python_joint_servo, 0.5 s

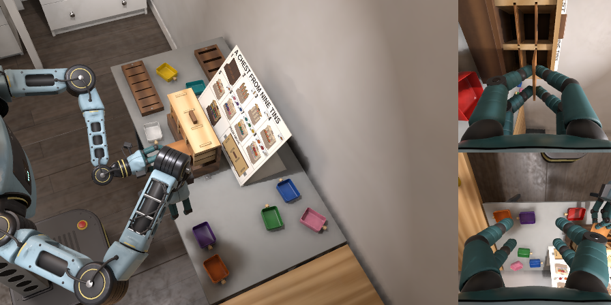R joints 103 56 -81 96 100 -109 -48, 474 -278 290, 0 0 -100, 0 100 0, 60, tips 19 -38 131, 19 38 131, -19 38 131, -19 -38 131. L joints 82 1 -122 98 -4 -100 -60, 531 -45 142, 100 1 -5, 5 -1 100, 0, tips 19 6 131, 19 -8 131, -19 -7 131, -19 7 130. Torso joints 655. Base. Camera 341 -724 1352, 27 43 -86, 91 -41 8
right.servo_j([1.800, 0.978, -1.408, 1.675, 1.743, -1.905, -0.836])
right.gripper.move(0.060)
right.move_thumb(0.019, -0.038, 0.131)
right.move_index(0.019, 0.038, 0.131)
right.move_middle(-0.019, 0.038, 0.131)
right.move_ring(-0.019, -0.038, 0.131)
left.servo_j([1.434, 0.010, -2.122, 1.704, -0.078, -1.748, -1.043])
left.gripper.move(0.000)
left.move_thumb(0.019, 0.006, 0.131)
left.move_index(0.019, -0.008, 0.131)
left.move_middle(-0.019, -0.007, 0.131)
left.move_ring(-0.019, 0.007, 0.130)
torso.move(0.655)
base.move(0.000, 0.000, 0.000)

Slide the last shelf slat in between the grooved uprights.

left.servo_j([1.436, 0.012, -2.118, 1.661, -0.077, -1.702, -1.044])
left.move_thumb(0.019, -0.017, 0.117)
left.move_index(0.019, 0.027, 0.105)
left.move_middle(-0.019, 0.029, 0.105)
left.move_ring(-0.019, -0.025, 0.107)
